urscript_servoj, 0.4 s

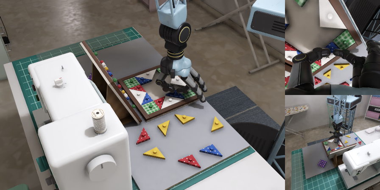R joints -40 61 -5 130 -41 -9 -120, 379 229 54, -7 -3 -100, -95 -31 8, 6, tips 0 -17 158, 30 108 169, 0 11 160, -30 109 169. Torso joints 671. Camera 7 1019 863, 41 -60 -69, -84 -55 -2
servoj([-0.7003, 1.0664, -0.0884, 2.2661, -0.7175, -0.1510, -2.0987])
rq_move(246)
set_thumb([0.000, -0.017, 0.158])
set_index([0.030, 0.108, 0.169])
set_middle([0.000, 0.011, 0.160])
set_ring([-0.030, 0.109, 0.169])
set_torso([0.671])

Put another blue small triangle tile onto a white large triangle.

servoj([-0.7211, 1.0903, -0.1026, 2.2616, -0.7064, -0.1757, -2.0973])
rq_move(255)
set_thumb([0.000, -0.015, 0.156])
set_middle([0.000, 0.008, 0.158])
set_ring([-0.030, 0.108, 0.169])
